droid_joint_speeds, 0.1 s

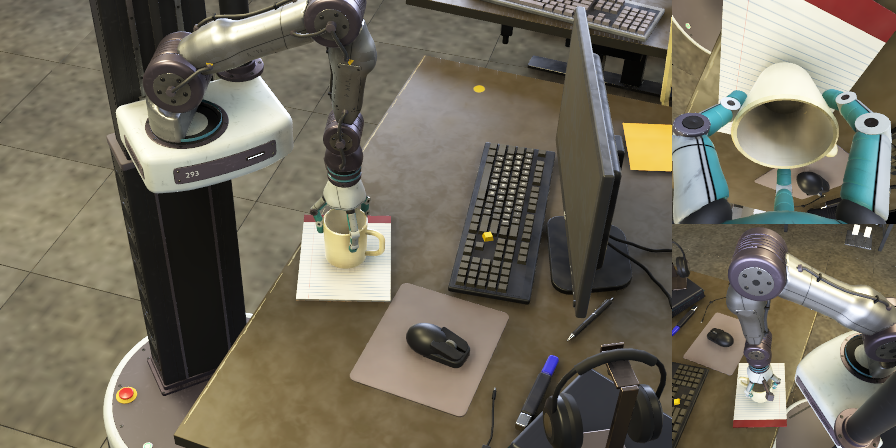R joints -56 57 129 -6 4, 212 230 70, 0 0 -100, 61 79 0, 75, tips 0 -44 123, 39 23 123, -38 22 123. Torso joints 682. Camera 1496 -372 1350, -68 31 -67, 43 90 -2

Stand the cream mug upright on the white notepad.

[0.00, 0.00, 0.00, 0.00, 0.00, 0.30, 0.000, -0.028, -0.001, 0.017, 0.004, -0.001, -0.017, 0.014, -0.001, 0.000]
